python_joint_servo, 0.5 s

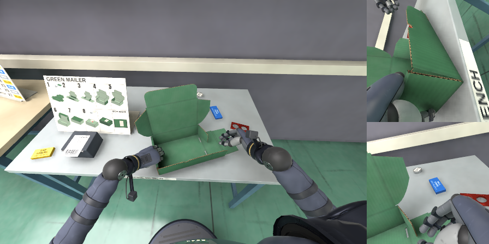R joints -22 38 5 137 27 -54 74, 432 -238 126, 37 62 -69, 86 -51 0, 10, tips 15 34 124, 21 58 126, 4 60 126, -13 58 122, -28 60 109. L joints 3 25 -30 119 32 -57 -50, 452 71 22, 51 2 -86, -20 98 -9, 4, tips 16 -49 122, 21 -67 125, 4 -70 124, -13 -72 122, -27 -75 109. Torso joints 693. Base. Head -10 48. Camera 125 -14 623, 66 -12 -74, -17 -98 0
right.servo_j([-0.387, 0.659, 0.095, 2.398, 0.468, -0.936, 1.299])
right.gripper.move(0.010)
right.move_thumb(0.015, 0.034, 0.124)
right.move_index(0.021, 0.058, 0.126)
right.move_middle(0.004, 0.060, 0.126)
right.move_ring(-0.013, 0.058, 0.122)
right.move_little(-0.028, 0.060, 0.109)
left.servo_j([0.059, 0.429, -0.520, 2.072, 0.556, -0.996, -0.873])
left.gripper.move(0.004)
left.move_thumb(0.016, -0.049, 0.122)
left.move_index(0.021, -0.067, 0.125)
left.move_middle(0.004, -0.070, 0.124)
left.move_ring(-0.013, -0.072, 0.122)
left.move_little(-0.027, -0.075, 0.109)
torso.move(0.693)
base.move(0.000, 0.000, 0.000)
head.move(-0.174, 0.839)

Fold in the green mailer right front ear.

right.servo_j([-0.709, 0.723, 0.224, 2.407, 0.568, -0.725, 1.142])
right.gripper.move(0.000)
right.move_thumb(0.015, 0.044, 0.121)
right.move_index(0.021, 0.052, 0.124)
right.move_middle(0.004, 0.055, 0.124)
right.move_ring(-0.013, 0.057, 0.121)
right.move_little(-0.028, 0.059, 0.109)
left.servo_j([0.032, 0.427, -0.536, 2.050, 0.505, -0.945, -0.901])
left.gripper.move(0.000)
left.move_thumb(0.019, -0.078, 0.106)
left.move_index(0.020, -0.052, 0.120)
left.move_middle(0.004, -0.064, 0.123)
left.move_ring(-0.012, -0.068, 0.121)
torso.move(0.692)
head.move(-0.173, 0.838)
